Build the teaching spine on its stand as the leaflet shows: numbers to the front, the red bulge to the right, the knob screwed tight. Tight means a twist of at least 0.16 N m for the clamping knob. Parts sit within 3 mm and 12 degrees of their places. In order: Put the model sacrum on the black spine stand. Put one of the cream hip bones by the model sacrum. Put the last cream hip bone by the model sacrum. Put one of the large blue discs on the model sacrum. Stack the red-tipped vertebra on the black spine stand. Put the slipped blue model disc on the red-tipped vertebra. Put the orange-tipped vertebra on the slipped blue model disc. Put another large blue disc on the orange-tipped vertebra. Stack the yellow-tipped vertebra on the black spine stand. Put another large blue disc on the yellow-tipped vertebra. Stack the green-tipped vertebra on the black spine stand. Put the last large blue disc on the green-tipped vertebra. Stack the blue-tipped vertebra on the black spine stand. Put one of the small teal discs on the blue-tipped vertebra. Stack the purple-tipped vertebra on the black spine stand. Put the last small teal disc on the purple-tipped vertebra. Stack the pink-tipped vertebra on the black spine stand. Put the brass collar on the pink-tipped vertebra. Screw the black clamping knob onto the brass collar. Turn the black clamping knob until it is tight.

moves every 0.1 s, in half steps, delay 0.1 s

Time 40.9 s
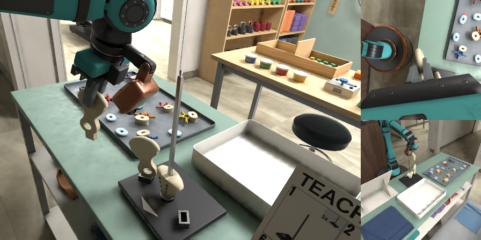C531 R460571372467593519550500587011

R626500398498584496500
R632508405498582496500
R639518415496578496500
R644530427496574498500
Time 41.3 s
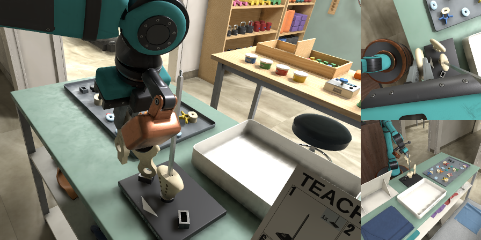C531 R482571355480593531585500552011

R639548443496566498500
R628564458496556496500
R600576473496540496500
R575576483498528496500
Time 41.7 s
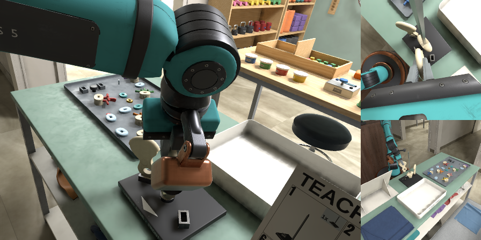C531 R505580345493594535599501516011

R546560493498516498500
R524542498
hold
hold
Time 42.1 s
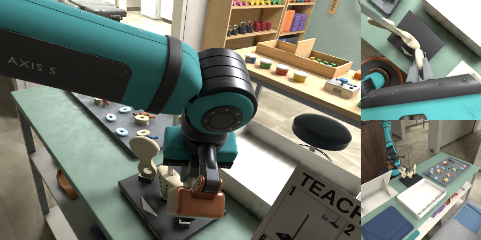C531 R513590344497594534600501506011

R500500500
hold
hold
hold
hold
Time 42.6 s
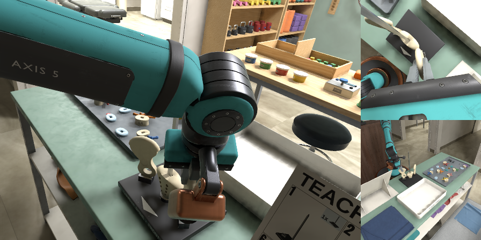C531 R513591344497594534600500507011

R496498502
R494498502
hold
hold
hold
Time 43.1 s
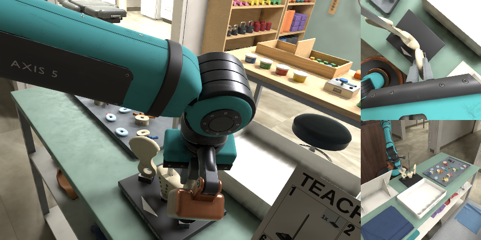C531 R513591344497594534600500507011

R500498500
R500500500
R500506502
R498512502
R498518500
R498520500
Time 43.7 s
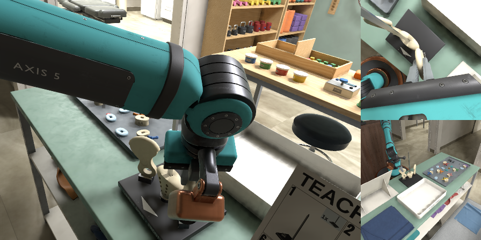C531 R513592344497594534600500507011

R498524500
R498524500
R496524500
R496518500
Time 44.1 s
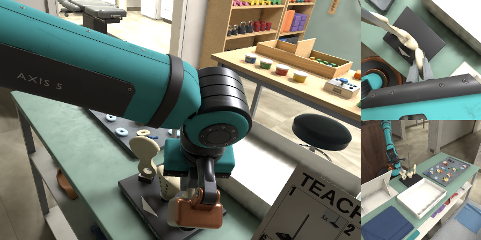C531 R513596344498594534600500506011

R496508500
hold
hold
R498500500500500502530
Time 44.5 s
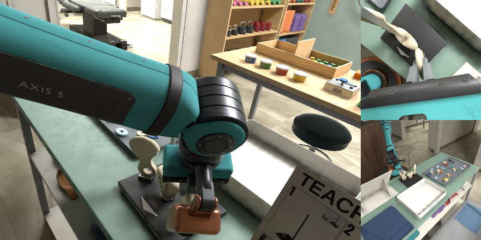C531 R513599344498594534600500506011

hold
hold
R498498500500500500500
hold
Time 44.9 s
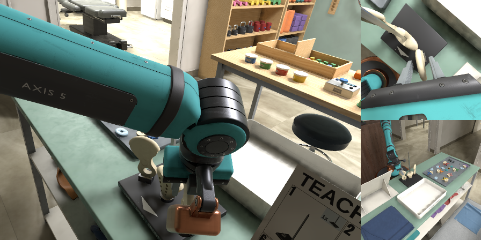C531 R513599344497594534600500506041

hold
R498494500
R498486498
R498474494
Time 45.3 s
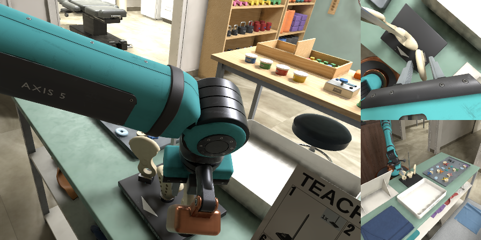C531 R513599344498594534600500506041

R497460488
R501446488
R508432493
R519428511496498500503
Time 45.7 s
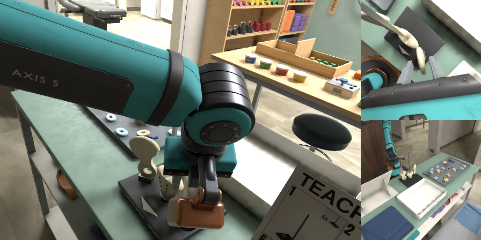C531 R513592342498594534600500506041

R533432538494494500500
R543448571492492499500
R547466605494492498500
R543484630494494498505
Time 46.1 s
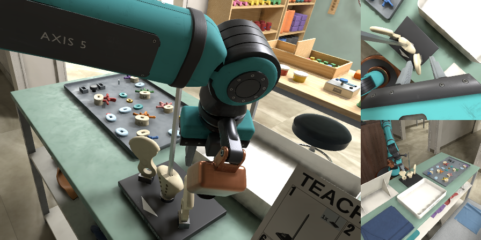C531 R519582350497595530600500509044

R531498644494498498500
R518510651496500498503
R502518652498504500500
R490526653502506500503
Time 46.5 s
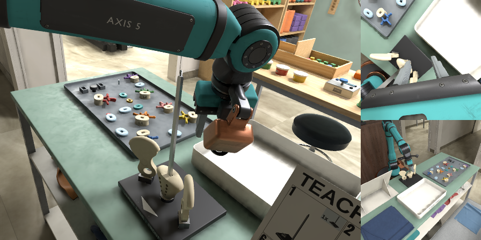C531 R525582374497596527599500511052

R478532650504508500500
R468542648506510500500
R457548643506512500500
R451558637508514499505
